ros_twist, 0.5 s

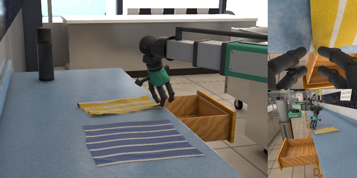R 294 -631 773, -33 -23 -92, 21 -96 17, 17, tips 18 -16 147, 18 17 147, -18 16 147, -18 -16 147. Camera 765 644 1184, -26 -93 -26, -96 26 1

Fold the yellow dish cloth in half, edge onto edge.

twist: {linear: {x: 0.069, y: -0.042, z: 0.050}, angular: {x: -0.65, y: -0.20, z: 0.13}}
gripper: {position: 0.026}
thumb: {thumb_x: 0.000, thumb_y: -0.010, thumb_z: 0.000}
index: {index_x: 0.000, index_y: 0.008, index_z: 0.000}
middle: {middle_x: 0.000, middle_y: 0.008, middle_z: 0.001}
ring: {ring_x: 0.000, ring_y: -0.008, ring_z: 0.001}
